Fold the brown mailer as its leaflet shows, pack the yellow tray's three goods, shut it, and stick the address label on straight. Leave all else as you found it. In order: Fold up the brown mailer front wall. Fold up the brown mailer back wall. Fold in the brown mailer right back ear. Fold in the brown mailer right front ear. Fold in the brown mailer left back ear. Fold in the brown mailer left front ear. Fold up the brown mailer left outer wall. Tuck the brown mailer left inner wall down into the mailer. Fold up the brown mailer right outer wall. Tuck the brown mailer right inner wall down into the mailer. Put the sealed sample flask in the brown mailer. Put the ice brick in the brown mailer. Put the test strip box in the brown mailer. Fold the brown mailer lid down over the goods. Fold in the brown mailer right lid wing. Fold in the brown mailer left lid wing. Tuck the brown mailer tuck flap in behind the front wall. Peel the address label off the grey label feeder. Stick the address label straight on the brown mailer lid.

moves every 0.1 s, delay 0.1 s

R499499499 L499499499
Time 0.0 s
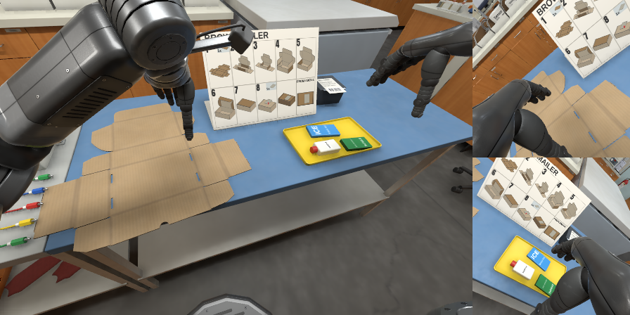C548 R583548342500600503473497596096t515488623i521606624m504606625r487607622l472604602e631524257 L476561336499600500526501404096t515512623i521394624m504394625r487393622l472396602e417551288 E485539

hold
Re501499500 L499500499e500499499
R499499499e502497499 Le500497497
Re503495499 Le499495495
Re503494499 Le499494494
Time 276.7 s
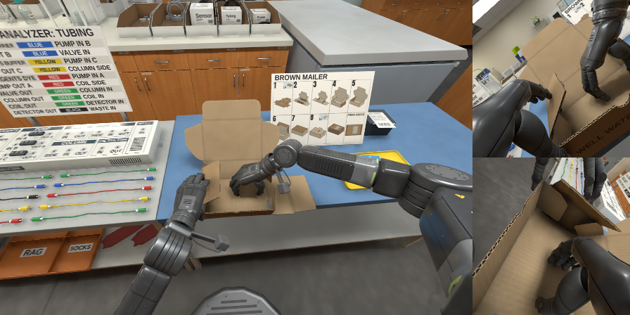C547 R510644344496600501400496505059t514508624i521581625m504582625r488583622l473586609e597579304 L476627329504586551492551414096t515512623i521402626m504393626r487393621l472396602e429631225 E497546

Rt501503500
Rt501504500 Li501503501
Li501504501
Rt501503501
Li501503501
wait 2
Rt501504500 Li501503500
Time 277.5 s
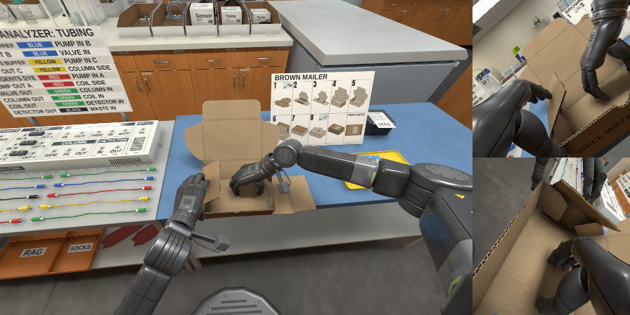C547 R510644344497600501400497505059t514508624i521581625m504582625r488583622l473586609e597579304 L476627329505586551492551414096t515512623i521402626m504393626r487393621l472396602e429631225 E497546

Li501502500
Li501501500
hold
hold
Rt501503501 Li501503501
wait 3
Rt501504500
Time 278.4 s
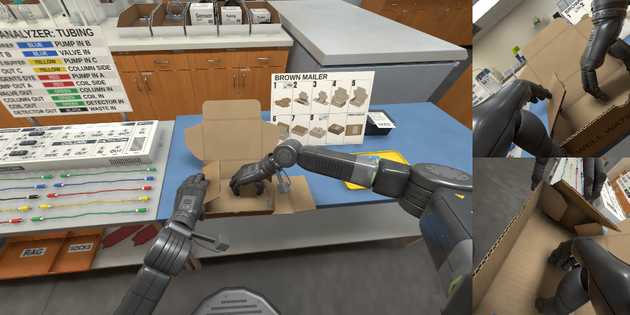C547 R510644344496600501400496505059t514508624i521581625m504582625r488583622l473586609e597579304 L476627329504586551492551414096t515512623i521401626m504393626r487393621l472396602e429631225 E497546

Rt501505500 Li501502500
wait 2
Rt501504500 Li500504501
hold
Rt501503501 Li500505502
hold
Li501503500
Li501502500
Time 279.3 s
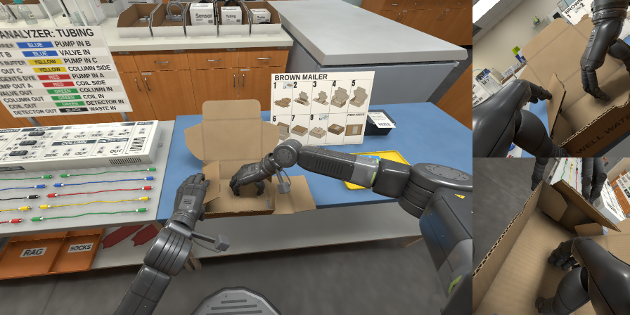C547 R510644344497600501400497505059t514508624i521581625m504582625r488583622l473586609e597579304 L476627329505586551492551414096t515512623i520402627m504393626r487393621l472396602e429631225 E497546

Li501499499
Rt501505500i500500501 Li501497499
Li502495498
Rt502506500 Li502493498
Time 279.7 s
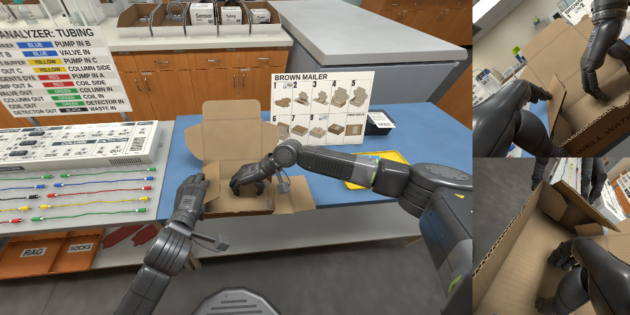C547 R510644344496600501400496504059t514508624i521581626m504582625r488583622l473586609e597579304 L476627329505586551492551415096t515512623i520403627m504393626r487393621l472396602e429631225 E497546

Rt501505500 Li502492497
Li502492497
Rt501504501i500501500 Li502492497
Rt501503501 Li502492497
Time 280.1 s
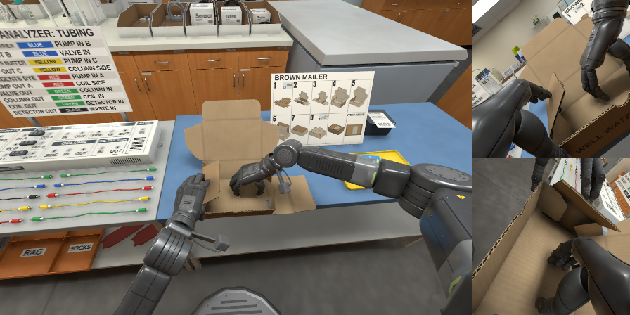C547 R510644344496600501400496504059t514508624i521581626m504582625r488583622l473586609e597579304 L476627329504586551492551414096t515512623i521398625m504393626r487393621l472396602e429631225 E497546

Li502492497
Li501493497
Rt501506500i500500499
Rt502507500i500499500m500499500 Li501495498
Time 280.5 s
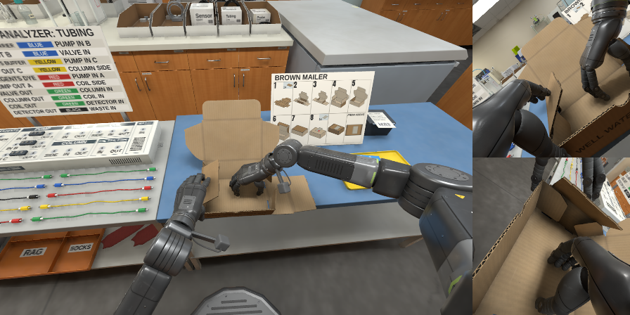C547 R510644344496600501400496505059t514508624i521581625m504582625r488583622l473586609e597579304 L476627329504586551492551414096t515512623i521394624m504393626r487393621l472396602e429631225 E497546

hold
Ri500499500
Rt501505500
Rt501504500i500501500m500501500 Li501498499
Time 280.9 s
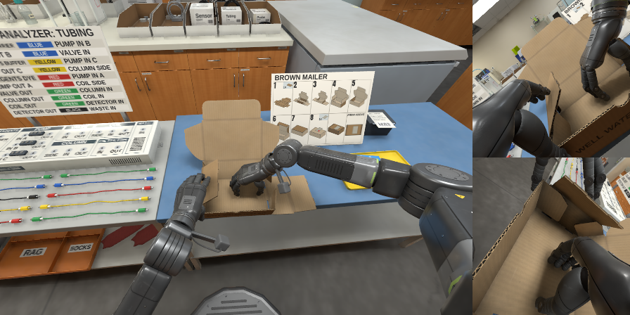C547 R510644344496600501400496504059t514508624i521581625m504581625r488583622l473586609e597579304 L476627329504586551492551414096t515512623i521392623m504393626r487393621l472396602e429631225 E497546

hold
Rt501503500 Li501499500
hold
Li501499500
Rt501503501 Li501501500
hold
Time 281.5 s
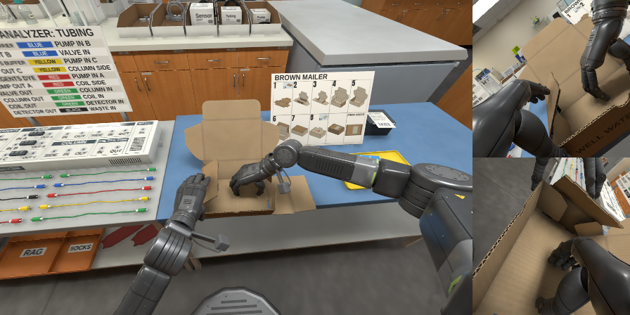C547 R510644344496600501400496504059t514508623i521581625m504582625r488583622l473586609e597579304 L476627329504586551492551414096t515512623i521391623m504393626r487393621l472396602e429631225 E497546

Li501502501
hold
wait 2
L500500501499499501500i500502501e499500502
L499500501499497501500i500503501e500500503
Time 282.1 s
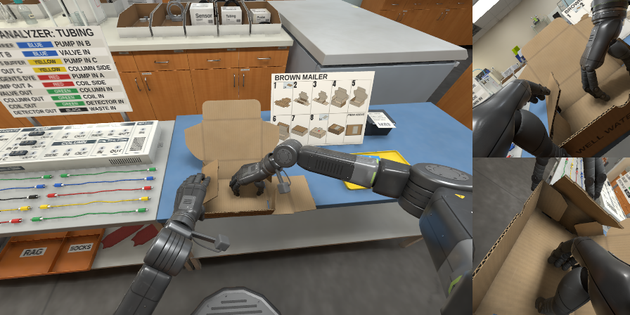C547 R510644344497600501400496505059t514508624i521581625m504582625r488583622l473586609e597579304 L476627329504586551492551414096t515512623i521392623m504393626r487393621l472396602e429631225 E497546

L498499501500496500500e500501503
L498499500500495500500e500501503
Rt501504500 L498498500500495500500i501504502e502501502
L498498501499495500500t500497501i501507502m500503499r500503500l500502501
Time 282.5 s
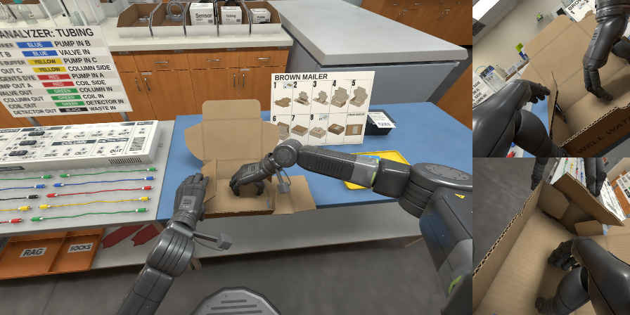C547 R510643344497600501400497504059t514508624i521581625m504582625r488583622l473586609e597579304 L475627329501586551497551414096t515512623i521393624m504393626r487393621l472396602e429631226 E497546

L498499502499496500500m500503500
L499499503499497500500t500496502m500501500r500502500l500500501e501501506
Rt501503500 L500499504t500495501i500499499m500501500r500504500l500502501e496500510
L501499506500498500500t500490502i500499500m500502500r500506500l500504502e494500512
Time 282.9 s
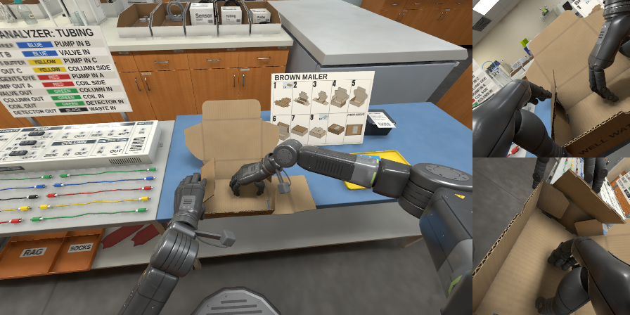C547 R510644344496600501400496505059t514508624i521581625m504582625r488583622l473586609e597579304 L474626329499586551502551414096t515511623i521401626m504396625r487396621l472397603e430631228 E497546

Rt501502501 L501499506t501480503i500503501m500505500
L501499506500498500500t501469503i500510502m500508501
L501499505t502464500i500515502m500509501
L501498506500498500500t502476500i500510502m500505501e500500509
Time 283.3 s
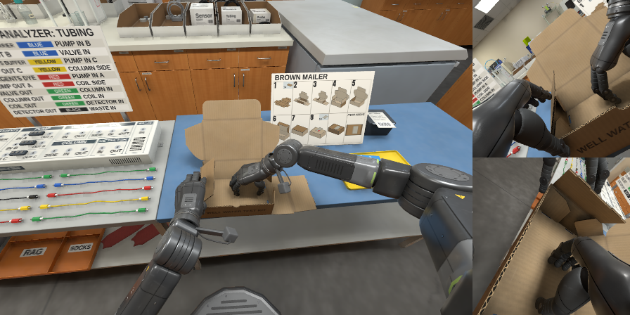C547 R510643344496600501400496505060t513507624i521581625m504582625r488583622l473586609e597579304 L475625330497586551504551414075t514493627i520404627m504402626r487401621l473404606e431631230 E497546

Rt502505500 L501498505t502486499m500503500r500502500l499499500e497499509
Rt503509500i501499500m500499500 Lt502498499i501501500m500500499r500503500l499500500
Rt503511500i501497500 Lt502505499i501497499m500498499
Rt503510500i501498500 Lt501510499i501494498m500496500r500502500
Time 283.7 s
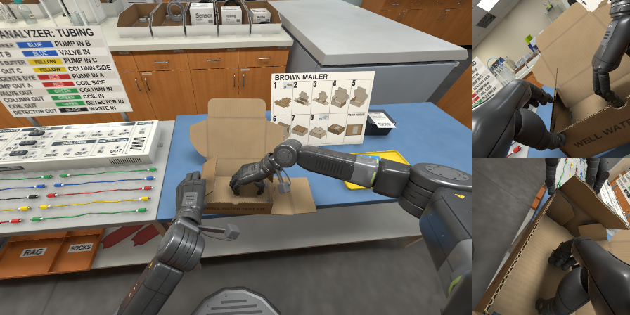C547 R510644344496600502400496505060t513507624i520582625m504582625r488583622l473586609e597579304 L475625331496586551505551414062t514485626i520410628m504406626r487404621l472404607e430631232 E497546

Rt502508500 Lt501508499i501495498m500498500r500503500l500501501
Ri500499500 Lt500505499i501496498r500499500l500499500
Rt502506500 Lt500500499i501497499m500501500
Rt502506501 Lt500497500i501498498m500501500
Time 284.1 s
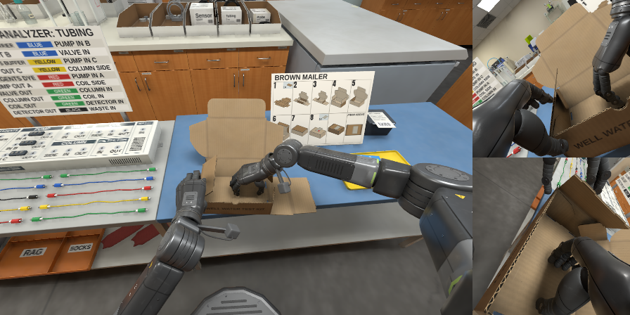C547 R510644344496600502400496505060t513507624i521582625m504581625r488583622l473586609e597579304 L475625331497586551505551414071t515493625i520410628m504404626r487405621l472404607e430631232 E497546

Lt500496501i501499499m500503500
Lt500496501i501502499m500503500
Rm500501500 Lt500496500i501504499m500504500
L500500501t500496500
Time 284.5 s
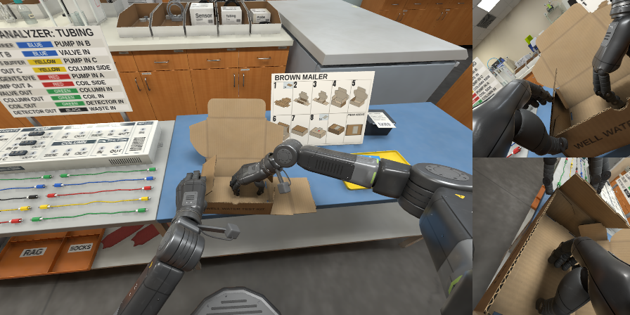C547 R510644344497600502400497505060t513507624i520582625m504581625r488583622l473586609e597579304 L475625331497586551505551414066t515489626i520409627m504406626r487404621l472403606e430631232 E497546

Rt503507500 Lt500514499i501495499m500497500
Rt503508500i500499500 Lt500516499i502493499
Ri500498500m500499500 Li502493499
Lt500505499i502495499
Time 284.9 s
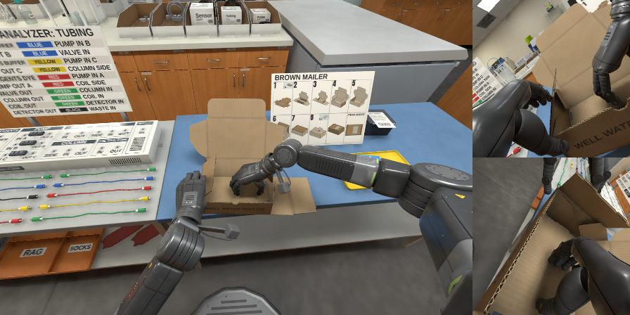C547 R510644344496600502400496505060t513507624i520582625m504582625r488583622l473586609e597579304 L475625331497586551505551414080t515500625i520405626m504405626r487404621l472403606e430631232 E497546

Ri501499500
Rt503507501
Rt503506501m500500501 Li501500500
L501499502i501501500
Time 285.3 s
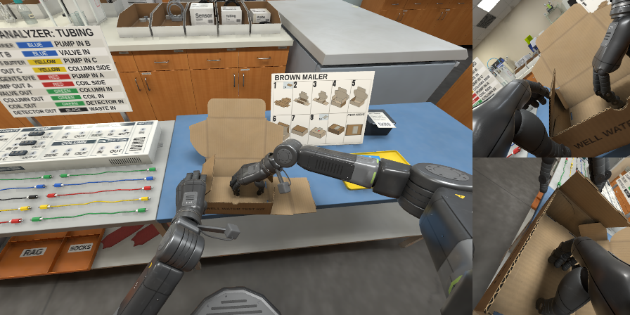C547 R510644344497600502400497505060t513507624i521582625m504581625r488583622l473586609e597579304 L475625331497586551505551414085t515503625i521401625m504404626r487404621l472403606e430631232 E497546

Rm500501500 L502498502500501500500
L504497502500502500500i500501500
L505497502499503500500i500501501
Rt503507500 L506498503499503500500i501502501
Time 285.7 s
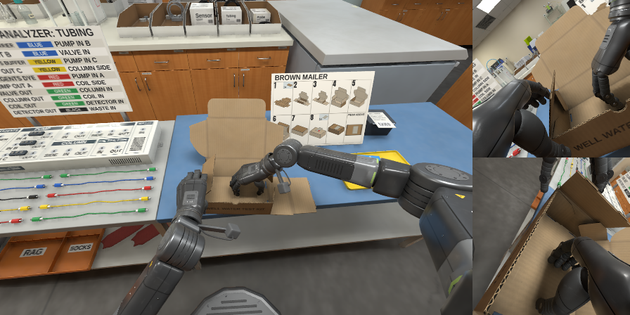C547 R510644344497600502400497505060t513507624i521581625m504582625r488583622l473586609e597579304 L476624331498586551504551414084t515503625i521402625m504404626r487404621l472403606e430631233 E497546

Rt503508500i500499500m500500501 L506499503499503500500
L506500502i501502500
L506501501499503500500
Rt503507500 L506502502499503500500
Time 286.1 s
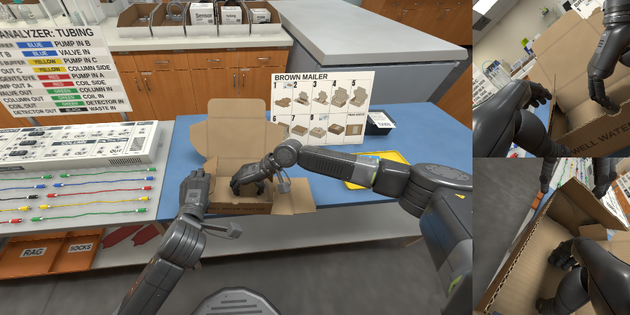C547 R510644344496600502400496504060t513507624i521581625m504582625r488583622l473586609e597579304 L478624332499586550502550414084t515503625i521404625m504404626r487404621l472403606e430631235 E497546

Rt503505500i500500501 L506503502498503501500i502501500
Rm500501500 L506503502498503500500
Rt502505501i500501500 L506504502498504500500i502501500
Rt502504501 L504505502498504500500
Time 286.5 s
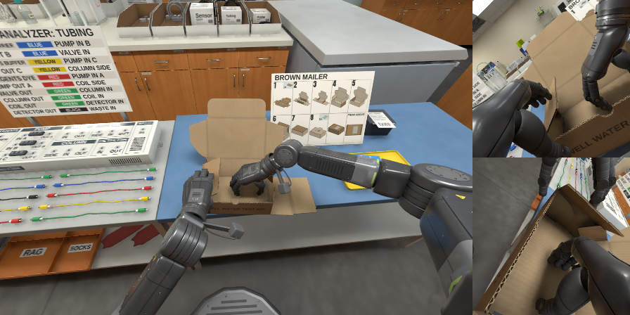C547 R510644344496600502400496504060t513507623i521581625m504582625r488583622l473586609e597579303 L480625332501587549498549413084t515503625i521404625m504404626r487404621l472403606e430631236 E497546

L501504502
L498503502
Rt503505501 Li502502501
Rt503506500
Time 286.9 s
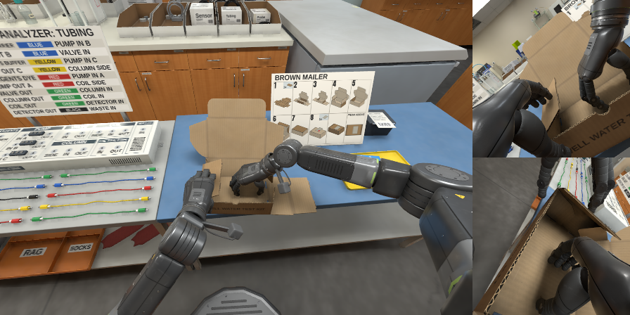C547 R510644344497600502400496505060t512507624i521581625m504582625r488583622l473586609e597579304 L481625332502588548496548412084t515503625i522404625m504404626r487404621l472403606e429631237 E497546

hold
Rt503507500i500500501m500499500
hold
Rt503506501
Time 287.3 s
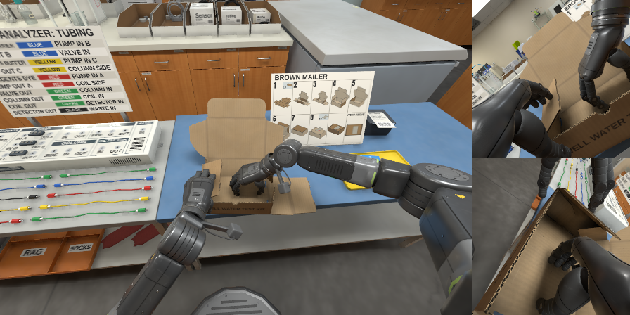C547 R510644344496600502400496504060t512507624i521581625m504582625r488583622l473586609e597579304 L480625332502588548496548412084t515503625i522404625m504404626r487404621l472403606e429631237 E497546

hold
Rt503505501i500501500m500501501 Li500502501
R500500501500500500500t503504501
R500500500499500500500m500501500 Li500502500
R501500499t502503500
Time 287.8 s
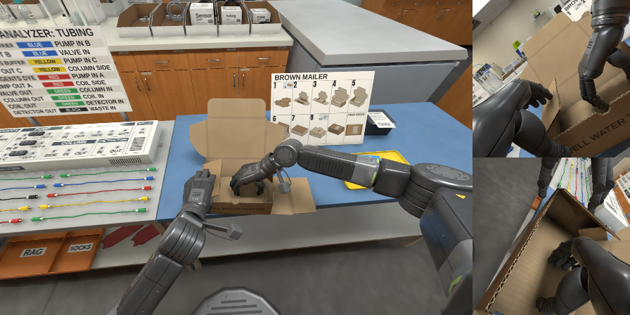C547 R510643343496600501400496504057t515510625i521582625m504583626r488583622l473586609e597579303 L481625332502588548496548412083t515503625i521404626m504404626r487404621l472403606e429631236 E497546

R502493498i500501500
R503481499l500499500
R503470502
R503468504t500501500i500499500
